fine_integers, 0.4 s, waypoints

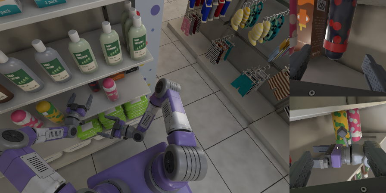R 400 68 76, 64 76 -9, -77 64 0, 94. L 599 120 137, 85 -51 -8, 52 86 0, 94. Camera 30 -28 915, 46 -21 -86, -42 -91 0
40008,6849,7573,-7226,15398,6567,9400,59908,12017,13689,4463,16114,-4122,9400

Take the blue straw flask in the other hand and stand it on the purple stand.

40027,6849,7567,-7229,15402,6571,9400,73448,3812,12133,4459,16118,-4120,9400
